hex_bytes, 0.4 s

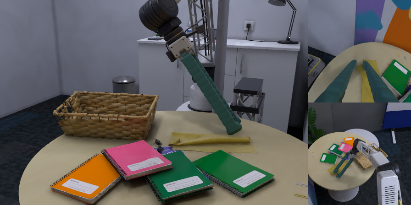R 241 363 913, 56 82 -15, -19 -5 -98, 35. Camera 1146, 0 31 95, 100 0 0

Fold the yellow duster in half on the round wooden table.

7EA80182F800800800D0D
